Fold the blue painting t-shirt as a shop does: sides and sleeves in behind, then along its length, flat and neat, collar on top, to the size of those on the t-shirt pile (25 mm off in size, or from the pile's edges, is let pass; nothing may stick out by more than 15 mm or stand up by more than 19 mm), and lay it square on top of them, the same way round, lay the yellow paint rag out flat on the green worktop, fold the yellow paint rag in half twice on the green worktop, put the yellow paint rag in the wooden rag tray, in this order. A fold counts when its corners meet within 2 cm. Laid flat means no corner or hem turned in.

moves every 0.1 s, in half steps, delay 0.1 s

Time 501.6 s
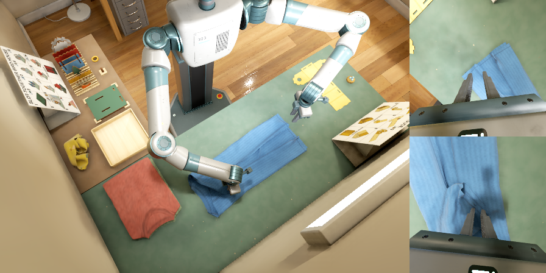C569 R535856316500600500528500404018e458757339 L620831402500600500509500400031e664737470

R459460497
R444478492
R441490492e459488497
R456510494
R477530496
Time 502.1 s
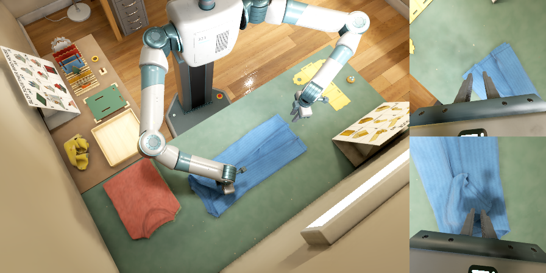C569 R525852315500600500528500404018e449753338 L620830402500600500509500400031e664737470

R496546501
R500548503
R500534503
R499512501
R499474501
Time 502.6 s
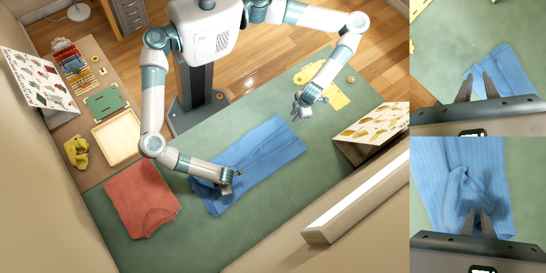C569 R525860315500600500528500404018e450758339 L620831402500600500509500400031e664737470

R497446506
R496444525
R495462548
R496480564e490484498
R496490566
